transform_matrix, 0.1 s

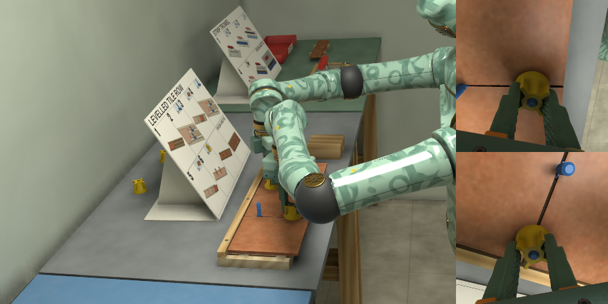R 576 -73 61, 0 -1 -100, -54 84 -1, 26. L 497 82 60, -1 0 -100, -98 21 1, 24. Base. Camera 193 1489 799, 28 -88 -38, -96 -26 -10
right matrix: -0.840 -0.543 0.001 0.576 -0.543 0.840 -0.007 -0.073 0.003 -0.006 -1.000 0.061; gripper: 0.026
left matrix: -0.208 -0.978 -0.006 0.497 -0.978 0.208 0.003 0.082 -0.001 0.007 -1.000 0.060; gripper: 0.024
base: 0.000 0.000 0.000

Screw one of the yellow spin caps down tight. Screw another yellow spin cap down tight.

right matrix: -0.835 -0.550 0.003 0.576 -0.550 0.835 0.001 -0.071 -0.003 -0.001 -1.000 0.061; gripper: 0.015
left matrix: -0.211 -0.978 0.003 0.498 -0.978 0.211 0.004 0.082 -0.004 -0.002 -1.000 0.060; gripper: 0.015
